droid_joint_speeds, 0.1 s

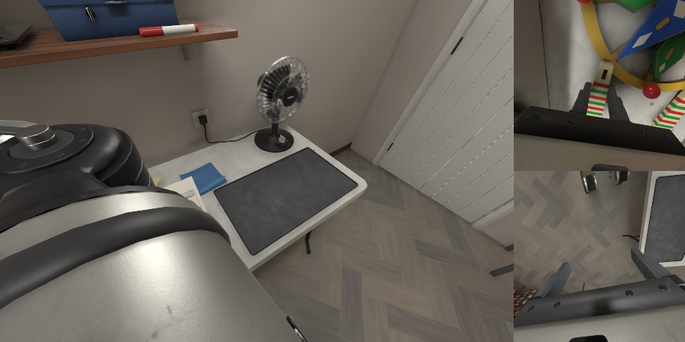R joints 104 32 -68 101 -71 116 -104, 385 -121 1201, 0 0 -100, 0 100 0, 110. L joints 86 133 -139 100 82 -39 -42, 4 557 773, 1 0 -100, 19 98 0, 30. Torso joints 456. Base. Head 49 46. Camera 93 60 1330, 46 52 -72, 75 -66 0

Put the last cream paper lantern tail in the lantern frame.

[0.00, 0.00, 0.00, 0.00, 0.00, 0.00, 0.00, 0.00, 0.02, -0.02, -0.04, -0.01, -0.02, 0.02, 0.03, 1.00, 0.000, 0.000, 0.000, 0.00, 0.00, 0.00]
